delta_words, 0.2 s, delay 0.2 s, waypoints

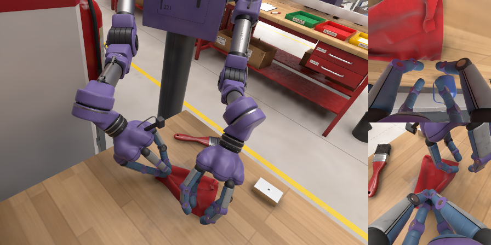R 28 559 428, 71 71 -8, -57 50 -65, 1, tips 0 -11 183, 9 -2 183, 3 10 183, -7 0 183. L 130 562 308, -29 81 -51, 90 41 15, 46, tips 0 33 179, 33 0 179, 0 -33 179, -33 0 179. Camera 1506, 11 65 75, 99 -16 0

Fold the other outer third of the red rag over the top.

R right 0 close 1t500535477i452502465m497453465r546500467 L left 1 down 10 open 1t500500501i500500500m500499500r499500500
